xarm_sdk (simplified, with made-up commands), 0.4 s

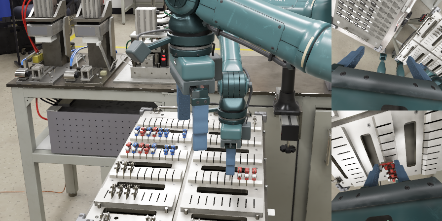R 358 -176 851, 0 0 -100, -32 -95 0, 39. L 530 174 1118, 0 0 -100, 0 -100 0, 110. Base. Camera 681 889 1432, -14 -92 -37, -99 16 -2
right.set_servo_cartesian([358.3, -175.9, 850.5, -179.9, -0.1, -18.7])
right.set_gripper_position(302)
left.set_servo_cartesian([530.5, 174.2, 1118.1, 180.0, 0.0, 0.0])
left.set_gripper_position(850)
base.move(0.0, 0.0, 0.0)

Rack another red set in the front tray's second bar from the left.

right.set_servo_cartesian([350.4, -181.7, 845.7, -179.9, -0.2, -18.7])
right.set_gripper_position(1)
left.set_servo_cartesian([530.4, 174.1, 1118.2, 180.0, 0.0, 0.0])
base.move(-0.1, -0.1, 0.0)
